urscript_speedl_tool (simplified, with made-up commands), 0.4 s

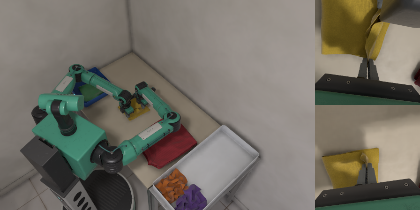R -109 1506 1155, 0 100 -1, 64 0 -77, 3. L -216 1507 1077, 0 100 0, 64 0 -77, 4. Base. Camera 1543, 0 79 61, 100 0 0

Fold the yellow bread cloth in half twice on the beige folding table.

right: speedl(in_tool([0.000, 0.004, 0.012, 0.00, 0.00, 0.00]), a=5)
right: rq_move(242)
left: speedl(in_tool([-0.001, 0.004, 0.011, 0.00, 0.00, 0.00]), a=5)
left: rq_move(241)
set_base([0.000, 0.000, 0.000])
